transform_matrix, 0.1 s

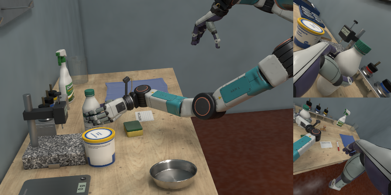R 442 88 340, 0 0 -100, 100 0 0, 93, tips 15 -10 122, 21 103 119, 4 105 123, -13 105 119, -28 101 98. L 741 448 112, 84 48 -24, 49 -87 0, 63, tips 16 -6 123, 21 -84 123, 4 -85 123, -12 -83 120, -28 -80 107. Camera -585 1485 714, 66 -68 -32, -73 -68 -7
right matrix: 0.000 1.000 -0.001 0.442 1.000 0.000 0.001 0.088 0.001 -0.001 -1.000 0.340; gripper: 0.093; thumb: 0.015 -0.010 0.122; index: 0.021 0.103 0.119; middle: 0.004 0.105 0.123; ring: -0.013 0.105 0.119; little: -0.028 0.101 0.098
left matrix: 0.211 0.493 0.844 0.741 0.117 -0.870 0.478 0.448 0.970 -0.002 -0.241 0.112; gripper: 0.063; thumb: 0.016 -0.006 0.123; index: 0.021 -0.084 0.123; middle: 0.004 -0.085 0.123; ring: -0.012 -0.083 0.120; little: -0.028 -0.080 0.107

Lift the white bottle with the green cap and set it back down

left matrix: 0.210 0.493 0.845 0.742 0.118 -0.870 0.478 0.448 0.971 -0.001 -0.240 0.118; gripper: 0.049; thumb: 0.017 -0.045 0.114; index: 0.020 -0.062 0.121; middle: 0.004 -0.070 0.120; ring: -0.012 -0.078 0.119; little: -0.028 -0.079 0.107
